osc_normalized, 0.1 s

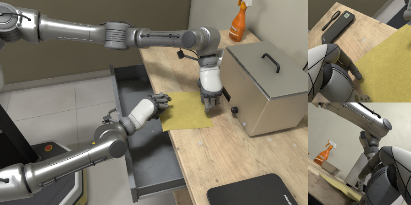R 651 369 902, 33 78 -53, 21 49 85, 33, tips 13 17 134, 16 84 135, 7 47 80, -11 44 71. L 775 452 904, 5 6 -100, -62 78 2, 20, tips 14 -25 134, 16 -76 135, 7 -47 80, -11 -43 71. Camera 906 -113 1494, -36 59 -72, 85 52 0

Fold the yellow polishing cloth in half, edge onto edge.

[-0.002, 0.000, 0.016, 0.000, 0.000, 0.000, 0.38, 0.000, 0.000, 0.000, 0.000, 0.000, 0.000, 0.000, 0.000, 0.000, 0.000, 0.000, 0.000, -0.001, 0.001, -0.025, 0.000, 0.000, 0.000, 0.61, 0.000, 0.000, 0.000, 0.000, 0.000, 0.000, 0.000, 0.000, 0.000, 0.000, 0.000, 0.000]
